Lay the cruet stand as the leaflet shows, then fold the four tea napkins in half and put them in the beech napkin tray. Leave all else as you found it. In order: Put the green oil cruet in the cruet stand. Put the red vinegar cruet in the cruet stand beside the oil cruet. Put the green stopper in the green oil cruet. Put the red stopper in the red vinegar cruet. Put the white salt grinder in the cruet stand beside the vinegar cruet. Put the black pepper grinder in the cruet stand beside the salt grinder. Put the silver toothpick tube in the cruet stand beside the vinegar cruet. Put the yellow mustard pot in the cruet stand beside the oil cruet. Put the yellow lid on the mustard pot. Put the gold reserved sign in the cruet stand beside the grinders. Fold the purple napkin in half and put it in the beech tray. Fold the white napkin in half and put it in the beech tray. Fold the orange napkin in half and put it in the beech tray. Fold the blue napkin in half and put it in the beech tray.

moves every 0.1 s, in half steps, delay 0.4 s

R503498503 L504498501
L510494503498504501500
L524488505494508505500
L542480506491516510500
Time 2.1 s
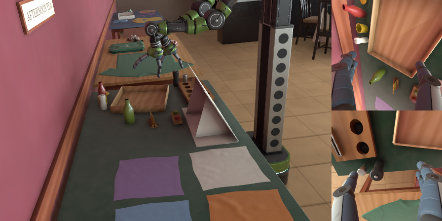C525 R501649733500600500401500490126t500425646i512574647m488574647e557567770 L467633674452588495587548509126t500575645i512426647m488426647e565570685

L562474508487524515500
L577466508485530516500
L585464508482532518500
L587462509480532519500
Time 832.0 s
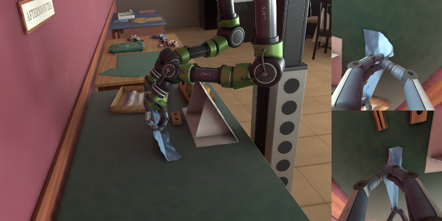C525 R477647573492599493600508500000t500496646i512500645m488505647e573581620 L479648528491599506407494463000t500497643i512486647m488485644e578582495

R473524498498500508500 L472522496500500506500
R471524498498500508500 L472522496500498508500
R473524498 L471522498
R471522498500500506500 L471522498498500506500
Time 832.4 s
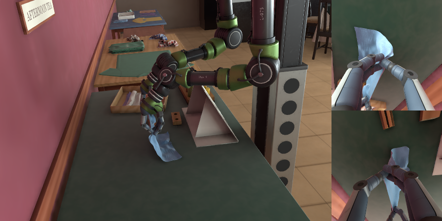C525 R472651572489599493599511500000t500496645i512500645m488505647e570582618 L474652528488599506407491463000t500497643i512486647m488485644e575582497

R471522498500502506500 L471522498498500506500
R471522498500502506500 L472522496498500506500
R471522498500500506500 L472522496500500508500
R471520498500500508500 L472522496
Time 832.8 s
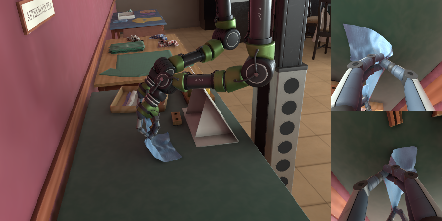C525 R468654572486599492599514500000t500496645i512500645m488505647e568582616 L469655527485599506408488463000t500497643i512486647m488485644e572583498

R471522498 L472522496500500506500
R471522498498500506500 L470520497500498506500
R470522495498500506500 L471520498500498506500
R470520497500500506500 L471520498500500506500
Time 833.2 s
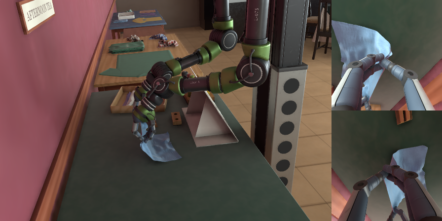C525 R462658572483598492599517500000t500496645i512500645m488505647e564582614 L464659527482598505408485463000t500497643i512486647m488485644e568583500

R470520497500500506500 L470520497498500506500
R470520497500502506500 L470520495498500506500
R470520497498502506500 L470520497498500506500
R470518497498500506500 L470518497500500506500
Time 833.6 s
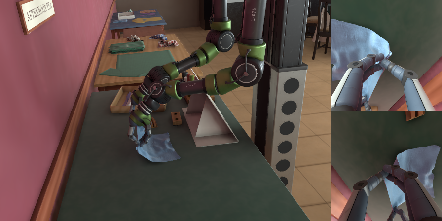C525 R458662571480598491598520500000t500496645i512500645m488505647e560583612 L459662526479598505409482462000t500497643i512486647m488485644e564583501

R470518497498500506500 L470518497500500506500
R470518497500500506500 L468516497
R470516497 L470516495499500504500
R471514498501500504500 L472512496499500504500
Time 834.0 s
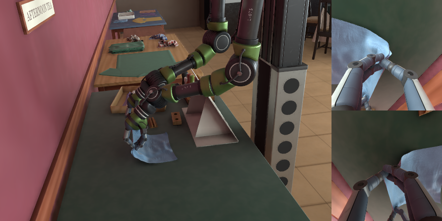C525 R452665570477597491597523499000t500496645i512500645m488505647e555583610 L454666526476597504410479462000t500497643i512486647m488485644e560583503

R478510498 L480510496499500504500
L486506498
hold
L500500500
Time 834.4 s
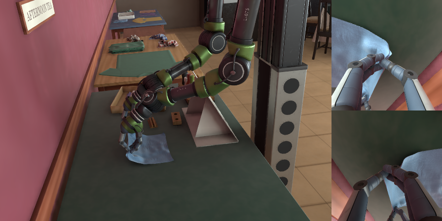C525 R446668570474596491597526499000t500496645i512500645m488505647e549583607 L448669525473596504410477462000t500497643i512486647m488485644e553582505

hold
hold
hold
R499500502
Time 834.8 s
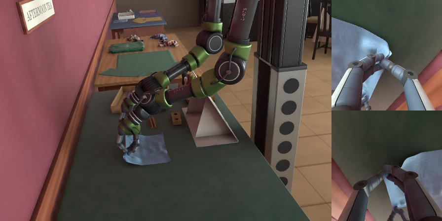C525 R445669570474596491596526499000t500496645i512500645m488505647e548582606 L446670525472596504411476462000t500497643i512486647m488485644e551581505

hold
R501498502
R501498502
hold
hold
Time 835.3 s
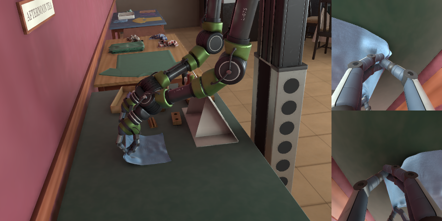C525 R445669570473596491596527499000t500496645i512500645m488505647e547582606 L446670525472596504411476462000t500497643i512486647m488485644e551581505

hold
R502502501 L502500501
R504506501499500502500 L502502501
R505510504 L504504501502498501500
R507514504498500501500 L506508502
R509516505 L510510503
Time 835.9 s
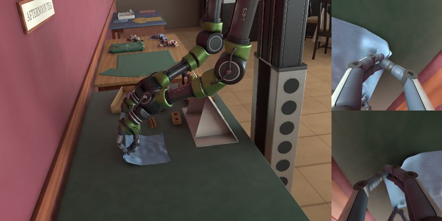C525 R444669570473596491596527499000t500496645i512500645m488505647e547582606 L446670525472596504411476462000t500497643i512486647m488485644e551581505

R510516503 L512512503
R512516501501500498500 L512512501
R515516500 L515514500
R516514501501500496500 L515516500501500498500
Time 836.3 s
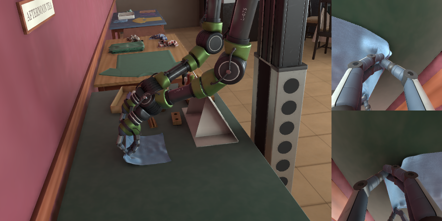C525 R445671570473596490596527499000t500496645i512500645m488505647e547582606 L447671526472596504411476462000t500497643i512486647m488485644e551581506

R516514503 L516516501499500496500
R516512503499500496500 L516514503500500494500
R516514503500500494500 L516512503500500494500
R514514502500500492500 L514514502500502492500
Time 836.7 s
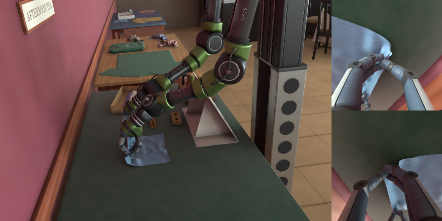C525 R447674571474596490596526499000t500496645i512500645m488505647e547582606 L448673526472596505411476461000t500497643i512486647m488485644e551581506

R514514502501500490500 L515514500500502492500
R514512502501500488500 L515514500501502488500
R514512502501500488500 L515514500501500488500
R512510501501498488500 L512512501501500488500
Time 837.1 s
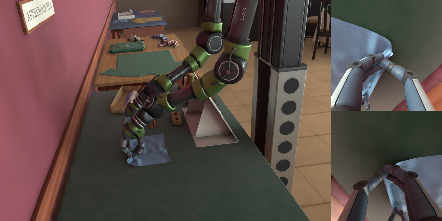C525 R449676571477597490597523499000t500496645i512500645m488505647e547582606 L451676526475597504410479462000t500497643i512486647m488485644e551581506

R510508501501498490500 L510510501501500488500
hold
R506504500501500496500 L504502499
hold
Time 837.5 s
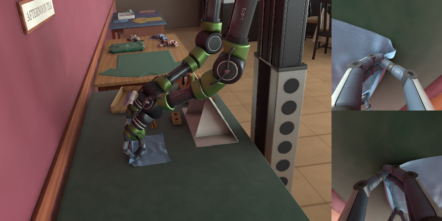C525 R451678571482598491598518499000t500496645i512500645m488505647e546582606 L453678526481598505409484462000t500497643i512486647m488485644e550581506

hold
R504502501
hold
R501502502501500498500 L501500498
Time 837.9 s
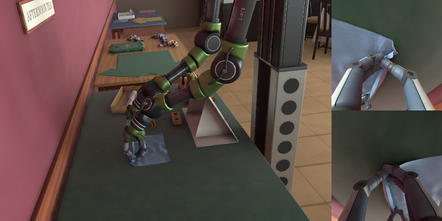C525 R452679571486599491599514500000t500496645i512500645m488505647e545582605 L454679527485599506408489462000t500497643i512486647m488485644e548581507

R498502501 L496500499
R493502502501500496500 L492498498501502498500
R487502500501500496500 L486498498
R484502499502500494500 L480498496499502496500
R480502498 L478500496499500496500
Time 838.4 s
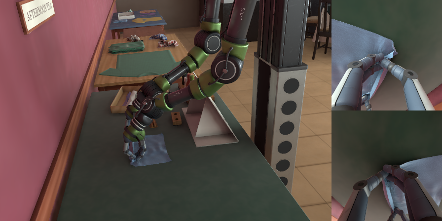C525 R452679571486599491599514500000t500496645i512500645m488505647e545582605 L454679526485599506408489462000t500497643i512486647m488485644e548581507

R480500498501500496500 L478500496499500496500
R479500500501500496500 L478500496499500496500
R479500500501500496500 L480500496
R477500500501500496500 L480500496501500496500
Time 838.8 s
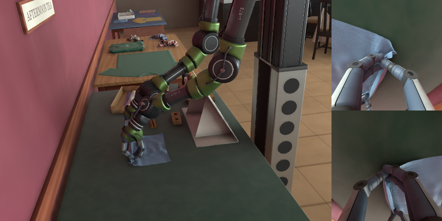C525 R449679571489599492599511500000t500496645i512500645m488505647e541581604 L451679526487599506408490463000t500497643i512486647m488485644e545580507

R477500500 L480500496
R477500500501500496500 L478498498501500496500
R479500500 L478500498
R477498500 L478500498
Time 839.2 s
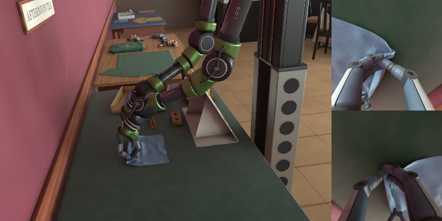C525 R446679571492599492600508500000t500496645i512500645m488505647e537580602 L448679526489599506408492463000t500497643i512486647m488485644e540579508

R479500500501500498500 L480500498501502498500
R478498498 L480498496
R480500498501500498500 L478498496501500498500
R478498498 L478498496
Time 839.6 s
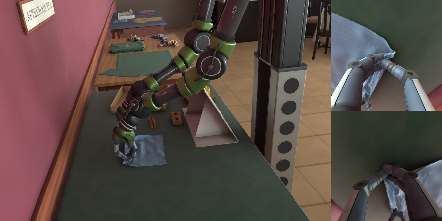C525 R443680571493600493600507500000t500496645i512500645m488505647e533580601 L445679525491599506407494463000t500497643i512486647m488485644e536577509

R477498500501500498500 L478498498501500498500
R477498500 L480498498
R477498500 L480498498
R479500500501500498500 L480500496
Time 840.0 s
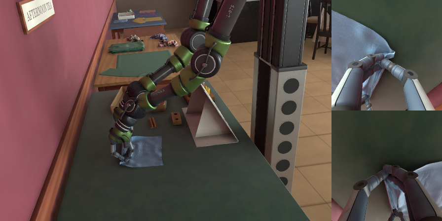C525 R439679570494600493600506500000t500496645i512500645m488505647e529578600 L441679525492600507407495463000t500497643i512486647m488485644e531575510

R482498499 L482498497500500500500
R485500500 L484498497
R490498499 L488498499
hold
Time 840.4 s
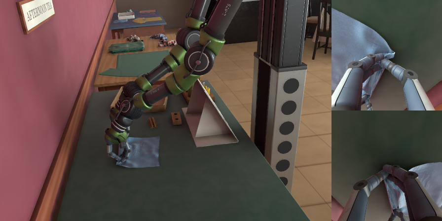C525 R435679570495600493600505500000t500496645i512500645m488505647e523576598 L437679525493600507407496463000t500497643i512486647m488485644e525572511

L498498499500500500500
L500498500
hold
hold
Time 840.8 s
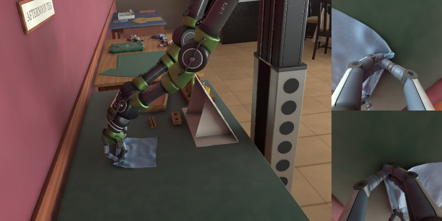C525 R433680570496600493600504500000t500496645i512500645m488505647e520574597 L435679524494600507407497463000t500497643i512486647m488485644e521570511

R502492501 L504492499
R504482501499500502500 L506486500
R508470500 L512476501499500502500
R515460500499500504500 L514466502
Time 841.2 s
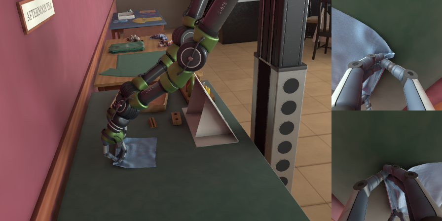C525 R433680570496600493600504500000t500496645i512500645m488505647e519574597 L435679524494600507407497463000t500497643i512486647m488485644e520569512

R517454499499498504500 L520460502499500504500
R521454500 L520456502
R520454502 L522458502
R520456502 L522458502
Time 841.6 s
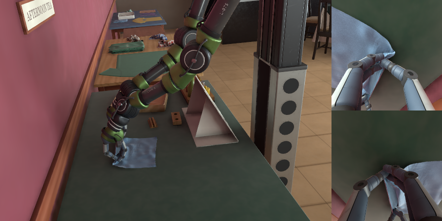C525 R433676570495600493600505500000t500496645i512500645m488505647e524576599 L435676525493600506407496463000t500497643i512486647m488485644e525573511

R520456502 L524460503
R525458501 L525458501501500498500
R527458502 L527460502
R530458503501500498500 L529458502
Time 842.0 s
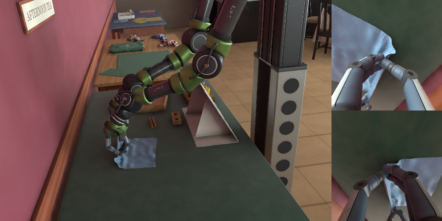C525 R436670570494600492600506501000t500496645i512500645m488505647e530579601 L438670525492600506407495463000t500497643i512486647m488485644e533576509

R530458503 L530458503
R530460503 L532458503501500498500
R530462503501500498500 L530460503
R530460503 L530460503
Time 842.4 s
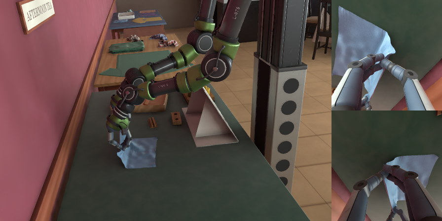C525 R440663570494600492600506501000t500496645i512500645m488505647e537581603 L442664525493600506407495463000t500497643i512486647m488485644e540579508

R530460503499500498500 L530462503499500498500
R530460503499500498500 L530460503
R532462503 L530462503
R530462503501500498500 L530462503501500498500
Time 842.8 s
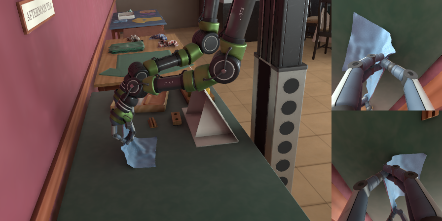C525 R444657570495600493600505501000t500496645i512500645m488505647e543582605 L446658526493600506407496463000t500497643i512486647m488485644e546580506

R532462503 L530462503
R530462503501500498500 L533462501501502496500
R532462503501500496500 L532462503
R532462503 L532462503
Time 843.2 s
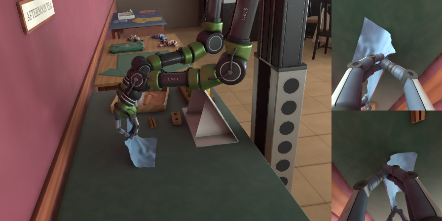C525 R450650571496600492600504501000t500496645i512500645m488505647e549583607 L452651526494600506407497463000t500497643i512486647m488485644e553582505

R532462503 L532462503501500498500
R532462503499500498500 L533462501
R532462503 L533464501501500496500
R532462503501500496500 L533462501
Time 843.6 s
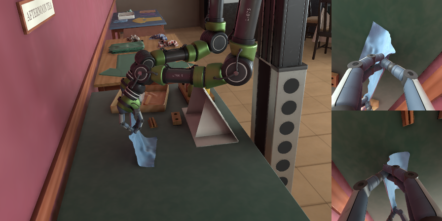C525 R454645571497600493600503501000t500496645i512500645m488505647e552583608 L456646527496600506407498464000t500497643i512486647m488485644e556582504

R532460503501500496500 L532462503499500496500
R532458503 L532458503
R532456503 L530456503499500496500
R532456503501500496500 L530456503
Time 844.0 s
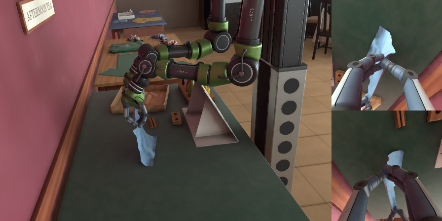C525 R459638572498600492600502501000t500496645i512500645m488505647e557583611 L462639527497600507407500464000t500497643i512486647m488485644e562583502

R530458503 L530458503501500496500
R530460503499498496500 L532460503
R532464503 L532464503501500496500
R534468504499500496500 L535470502
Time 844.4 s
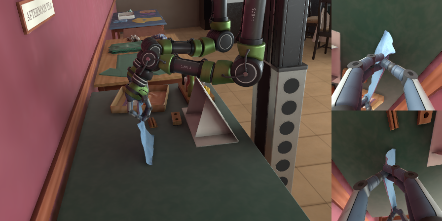C525 R464632572500600493600500501000t500496645i512500645m488505647e560583612 L466634528498600506407501464000t500497643i512486647m488485644e564583501

R537474503 L537476503
R541482504 L541480504
R543486504501500498500 L543484504501500498500
R546488505 L547488503
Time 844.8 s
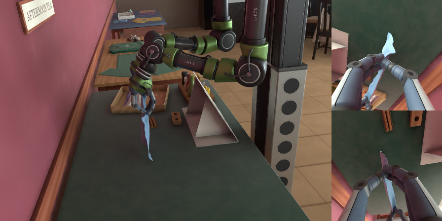C525 R468626573501600493600499502000t500496645i512500645m488505647e562583613 L470627528500600507407503464000t500497643i512486647m488485644e567583500

R549490504501500498500 L547490503501500498500
R551492505 L551492505499500498500
R551492505501500498500 L551492505
R551494505 L553494505501500498500
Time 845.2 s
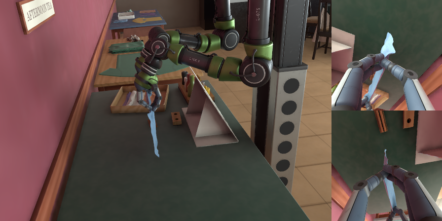C525 R474623573503600493600497501000t500496645i512500645m488505647e566582615 L477624529501600507407503464000t500497643i512486647m488485644e571583499

R551496505 L551496505501500498500
R551498505 L551498505
R551502505 L549502504
R549506504 L549506504
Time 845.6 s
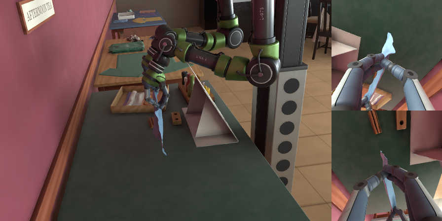C525 R483622574504600493600497501000t500496645i512500645m488505647e573581619 L485623530502600507407504464000t500497643i512486647m488485644e577582495

R543508504 L541510504
R532508503 L532508503
R520506502 L520506502
hold
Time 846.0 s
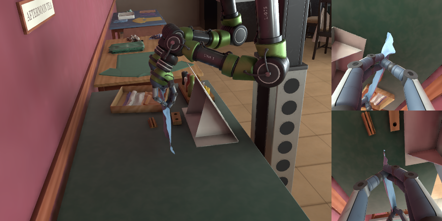C525 R491622575504600493600496501000t500496645i512500645m488505647e578579624 L493623530502600507407505464000t500497643i512486647m488485644e582581492

hold
hold
hold
hold
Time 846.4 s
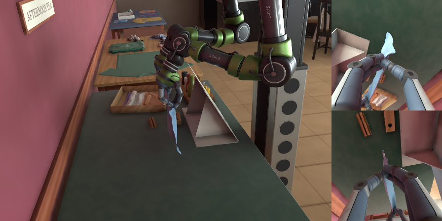C525 R495623575504600493600496501000t500496645i512500645m488505647e581578627 L497624531502600507407505464000t500497643i512486647m488485644e585580489

hold
hold
hold
hold
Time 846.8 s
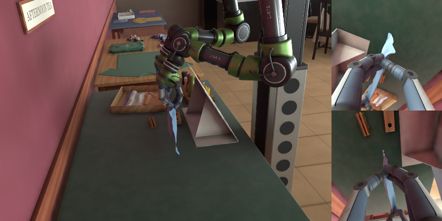C525 R495623575504600493600496501000t500496645i512500645m488505647e581578627 L497624531503600507407505464000t500497643i512486647m488485644e585580489

hold
hold
hold
hold
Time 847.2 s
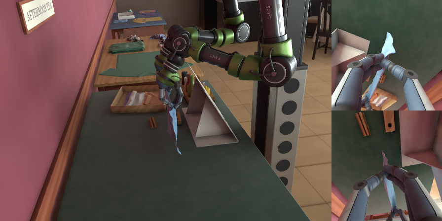C525 R495623575504600493600496501000t500496645i512500645m488505647e581578627 L497624531503600507407505464000t500497643i512486647m488485644e585580489

hold
hold
R502506501 L502504501
R502514501 L502510501
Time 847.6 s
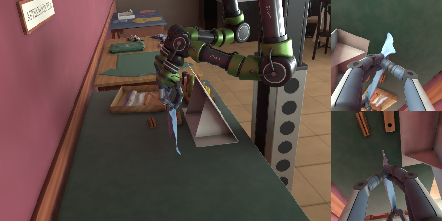C525 R495623575504600493600496501000t500496645i512500645m488505647e581578627 L497624531503600507407505464000t500497643i512486647m488485644e585580489

R502524501501498498500 L502518501
R500530500 L501524498
R496534499500500500500 L496528499
R492534500499500502500 L492530498
R485532500499500504500 L484530497501500502500
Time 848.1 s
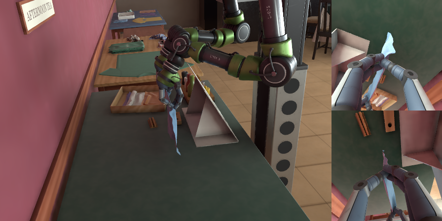C525 R495625575504600493600496501000t500496645i512500645m488505647e581578627 L497625531503600507407505464000t500497643i512486647m488485644e585580489

R480530498498500506500 L480530498501500504500
R473530498500500506500 L473530498500500508500
R471530498500500508500 L471528498500500508500
R471528498 L472528496500500508500
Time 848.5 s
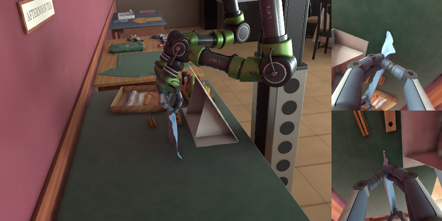C525 R494631575504600493600496502000t500496645i512500645m488505647e581578626 L496630530503600507407505464000t500497643i512486647m488485644e585580490

R473528498500502506500 L474528496500500506500
R474526496498502506500 L474528496500500506500
R473526498498502506500 L473526498498500506500
R473526498498500506500 L471524498498500506500
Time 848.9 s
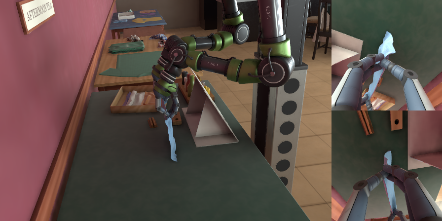C525 R489635575500600493600500502000t500496645i512500645m488505647e580579625 L491635530499600507407501464000t500497643i512486647m488485644e584581491

R471526498500500506500 L471524498498500506500
R471526498500500506500 L472524496500498506500
R472524496500500506500 L472524496
R471524498500500506500 L472524496500498506500
